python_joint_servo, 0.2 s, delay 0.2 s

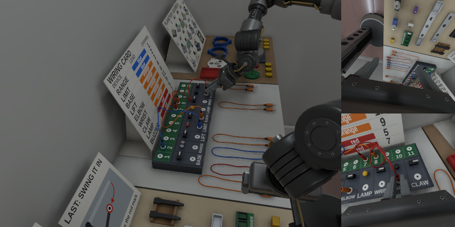R joints 93 34 -123 116 -45 -56 -21, 589 -227 63, 73 0 -68, 1 -100 0, 12. L joints 140 76 -126 123 -75 33 51, 378 393 244, 0 -42 -91, 100 0 0, 100. Torso joints 711. Base. Camera 469 762 739, 23 -75 -63, -97 -23 -8
right.servo_j([1.621, 0.588, -2.141, 2.027, -0.792, -0.984, -0.361])
right.gripper.move(0.012)
left.servo_j([2.446, 1.323, -2.201, 2.141, -1.312, 0.585, 0.891])
left.gripper.move(0.100)
torso.move(0.711)
base.move(0.000, 0.000, 0.000)

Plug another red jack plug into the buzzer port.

right.servo_j([1.593, 0.592, -2.150, 2.003, -0.735, -0.979, -0.416])
right.gripper.move(0.000)
left.servo_j([2.442, 1.316, -2.201, 2.136, -1.308, 0.586, 0.893])
